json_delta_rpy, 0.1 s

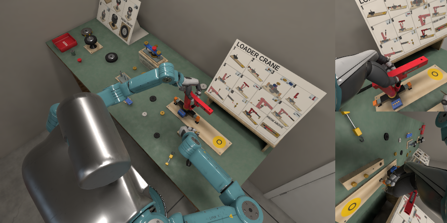R 474 -41 128, 73 -15 -66, -2 97 -24, 5, tips 16 37 124, 24 56 125, 7 57 126. L 581 75 202, -3 -40 -92, -100 1 2, 15, tips 15 -31 124, 24 -61 125, 6 -61 126. Base. Camera 78 -275 1043, 35 39 -85, 74 -68 0

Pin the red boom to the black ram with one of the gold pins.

{"right": {"position": {"x": 0.6, "y": 2.6, "z": -0.5}, "rotation": {"roll": -1.7, "pitch": -3.1, "yaw": 1.8}, "grip": 0.00}, "left": {"grip": 0.00, "thumb": {"thumb_x": 0.0, "thumb_y": 1.4, "thumb_z": 0.5}}}
